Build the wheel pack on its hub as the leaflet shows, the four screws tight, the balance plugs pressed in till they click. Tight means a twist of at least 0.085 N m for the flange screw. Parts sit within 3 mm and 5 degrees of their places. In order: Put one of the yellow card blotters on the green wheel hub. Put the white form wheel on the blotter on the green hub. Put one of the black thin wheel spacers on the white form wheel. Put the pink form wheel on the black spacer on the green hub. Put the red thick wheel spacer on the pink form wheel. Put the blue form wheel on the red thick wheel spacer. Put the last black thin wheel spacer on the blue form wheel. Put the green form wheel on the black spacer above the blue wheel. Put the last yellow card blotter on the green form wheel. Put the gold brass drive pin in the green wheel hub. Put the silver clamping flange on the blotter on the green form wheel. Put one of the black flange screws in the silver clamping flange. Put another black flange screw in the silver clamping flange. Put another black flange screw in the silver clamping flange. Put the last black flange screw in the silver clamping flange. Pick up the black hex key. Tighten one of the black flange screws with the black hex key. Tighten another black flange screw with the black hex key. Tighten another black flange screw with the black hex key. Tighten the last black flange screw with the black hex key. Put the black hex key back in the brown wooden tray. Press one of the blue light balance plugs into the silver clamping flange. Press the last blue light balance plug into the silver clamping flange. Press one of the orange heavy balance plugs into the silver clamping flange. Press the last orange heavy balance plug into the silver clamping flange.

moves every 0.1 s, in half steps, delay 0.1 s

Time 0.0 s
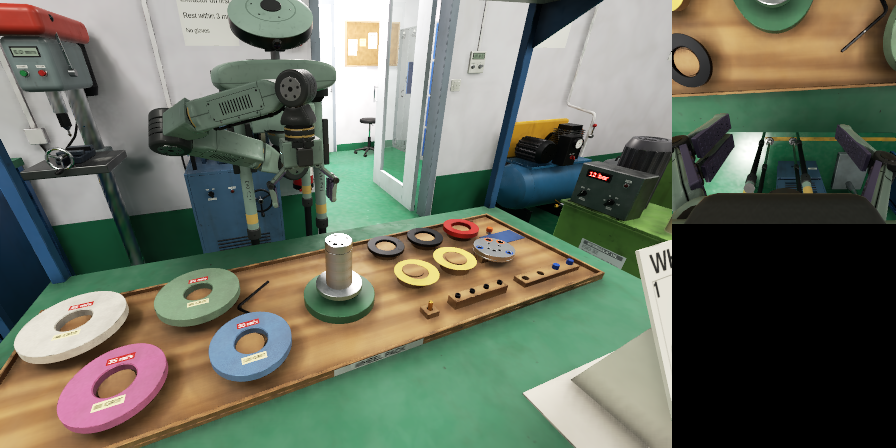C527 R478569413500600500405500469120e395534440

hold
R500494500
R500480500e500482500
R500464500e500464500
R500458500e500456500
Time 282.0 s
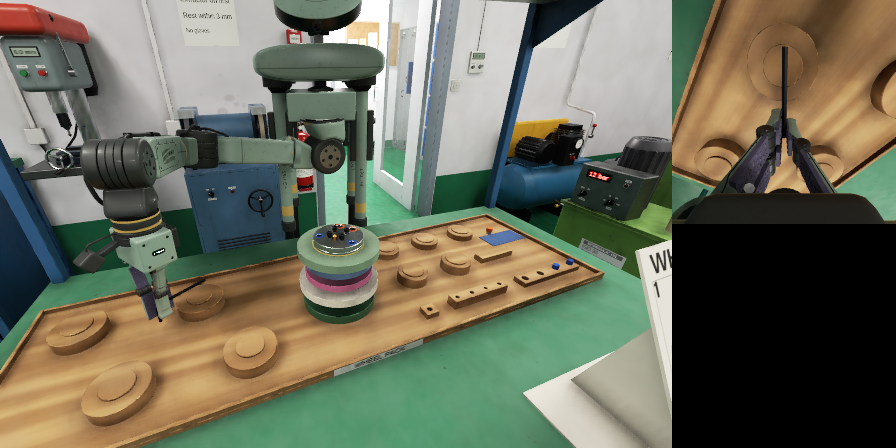C527 R422588348498600496584500446004e411543439

R585452525503466500500e507474499
R596450528503462500500e510472496
R599448529503462500500e515472490
R603446530503460497500e518474484
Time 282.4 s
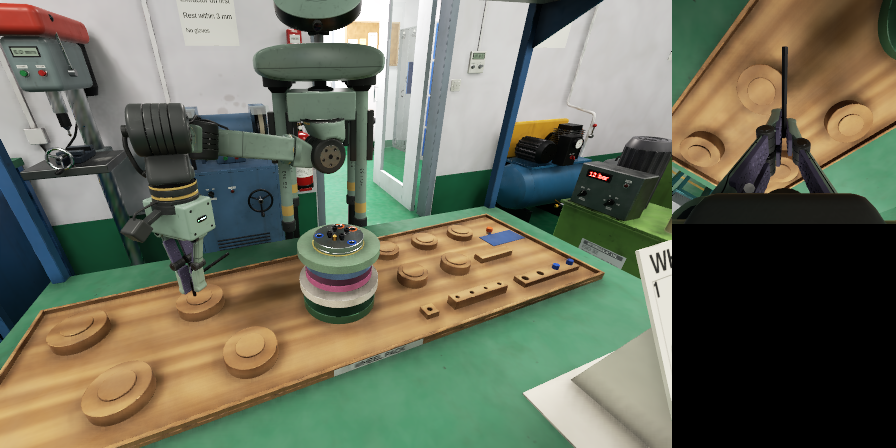C527 R439578353498600496594501466004e412538439

R603446530503458497500e521474482
R601448532503458497500e524478476
R598452531504460499500e527478474
R601452529503460500500e535476467
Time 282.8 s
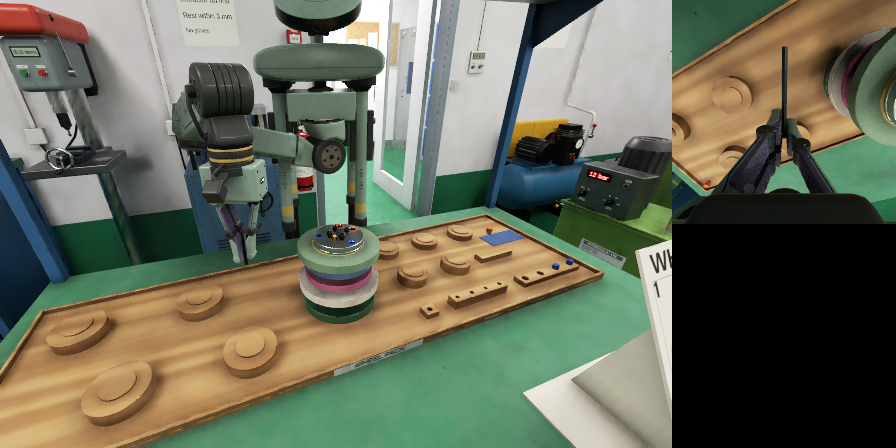C527 R461566359500600497600500496004e416532435

R607452526503458500500e542474463
R607458526503460500500e545478461
R604464526503460500500e548478461
R592478524502464499500e544486465
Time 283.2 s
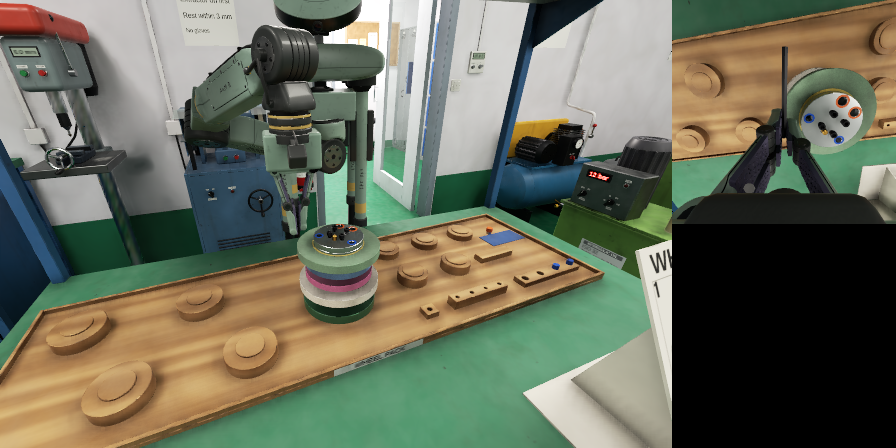C527 R483556365499600499597501525004e425527428

R579490521502468499500e538492470
R551500514502480499500
R526506506502490499500
R510506502
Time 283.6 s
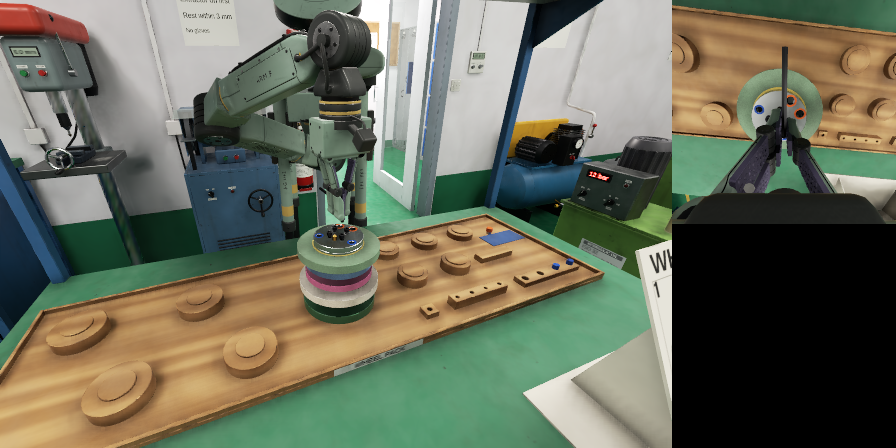C527 R499553369499600500589501546004e433524421

R503502500
R500500500500500500500
hold
hold
R500508500
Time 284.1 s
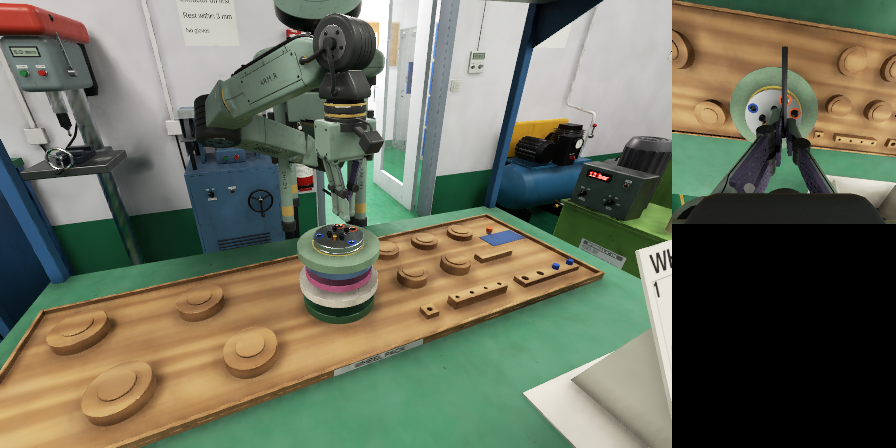C527 R501554370500600500588500548004e433525421

R500514500
R499516498
R500514497500508500500
R504508499500548500500e499484508
